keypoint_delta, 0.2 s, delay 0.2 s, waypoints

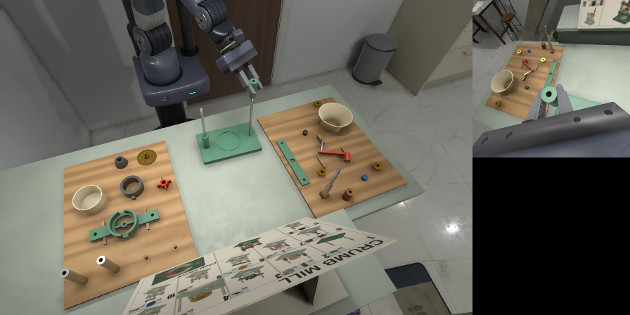R 55 502 601, 54 69 -49, -67 -1 -74, 22. Base. Camera 1582, 0 82 58, 100 0 0

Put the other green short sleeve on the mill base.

R500522501496497492504498503 B500500500
